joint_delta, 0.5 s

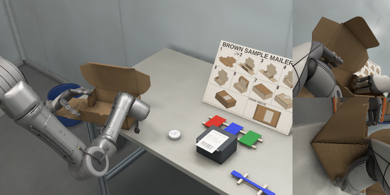R joints 16 25 -23 95 67 -50 -107, 651 -146 831, 73 21 -65, -27 96 1, 4, tips 17 41 134, 25 60 134, 7 62 135, -12 63 131. L joints -12 9 -14 104 114 -25 -45, 502 41 884, 36 -91 -17, -85 -25 -47, 96, tips 9 8 133, 25 -103 137, 7 -105 135, -11 -106 131. Torso joints 833. Base. Camera -249 -1177 1846, 56 60 -57, 69 -72 -8

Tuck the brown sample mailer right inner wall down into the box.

R487494501514476510520496t503529486i498488495m499491496r500498500 L546536511460523448524468t501470503i499507502m500508500r500502500 B500500500
